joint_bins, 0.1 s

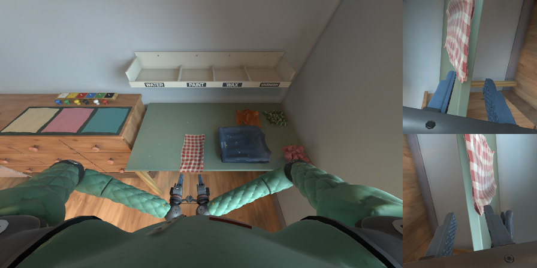R joints 39 26 -119 110 -46 -97 19, 436 8 764, 95 11 -28, 27 9 96, 40. L joints 41 40 -122 115 -52 -92 24, 437 129 763, 96 -10 -28, -27 10 -96, 40. Torso joints 869. Base. Head 0 52. Camera 135 2 1621, 61 0 -79, 0 -100 0

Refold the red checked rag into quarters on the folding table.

128 128 128 128 128 129 128 93 129 128 129 128 129 129 128 93 128 128 128 128 128 128
